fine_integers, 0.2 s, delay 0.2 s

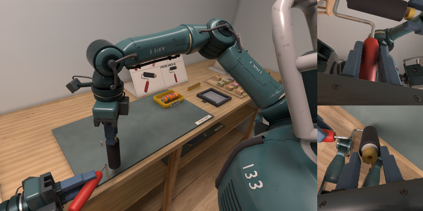R 438 54 974, 0 1 -100, 59 -81 0, 32. L 418 147 904, -41 -91 2, 3 1 100, 24. Base. Camera 160 284 1301, 44 -72 -54, -82 -56 7
43837,5402,97414,-29812,-9759,-103,3175,41832,14680,90405,15306,-3129,-3528,2408,0,0,0

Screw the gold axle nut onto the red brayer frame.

43863,5474,97434,-22108,-22204,-225,3175,41818,14671,90460,15259,-3135,-3521,872,6,-2,0
